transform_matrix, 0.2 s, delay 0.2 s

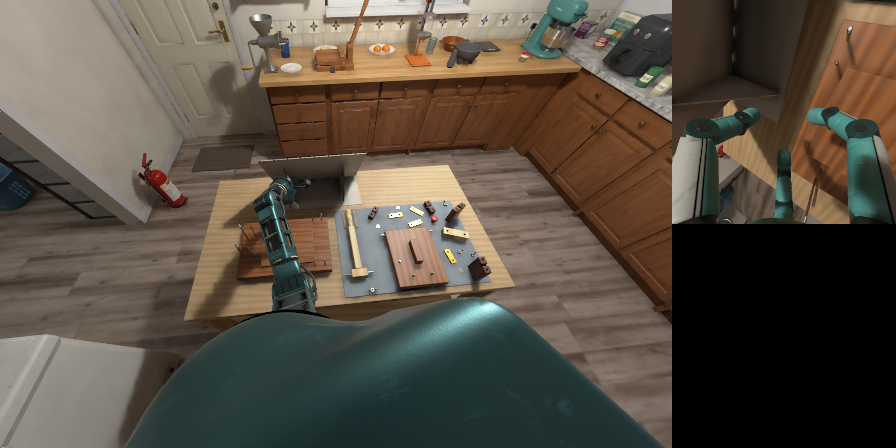R 656 -218 161, 39 -21 -90, -61 67 -42, 63, tips 0 -40 153, 35 20 153, -34 20 153. Base. Head -36 56. Camera 87 -42 834, 45 -33 -83, -59 -81 0
matrix: -0.688 -0.609 0.395 0.656 -0.712 0.671 -0.208 -0.218 -0.138 -0.424 -0.895 0.161; gripper: 0.063; thumb: 0.000 -0.040 0.153; index: 0.035 0.020 0.153; middle: -0.034 0.020 0.153
base: 0.000 0.000 0.000
head: -0.629 0.979

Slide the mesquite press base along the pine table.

matrix: -0.498 -0.791 0.355 0.667 -0.867 0.455 -0.200 -0.204 -0.003 -0.408 -0.913 0.107; gripper: 0.064; index: 0.035 0.021 0.153; middle: -0.035 0.021 0.153
